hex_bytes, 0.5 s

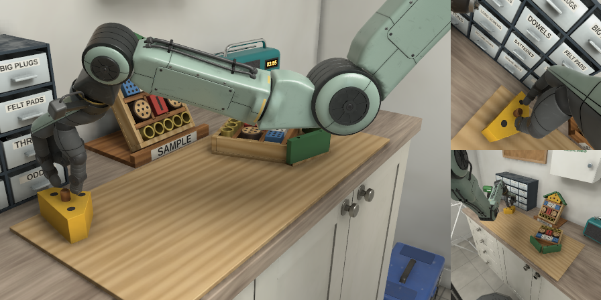R -275 376 726, 0 100 0, -84 0 54, 16, tips 19 31 148, 20 81 150, 8 52 89, -14 48 79. Base. Camera 469, 0 40 92, 100 0 0

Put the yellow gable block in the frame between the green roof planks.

81F7FC8A0800800800DE580181B8007FC7EA808800800800800800800800800800
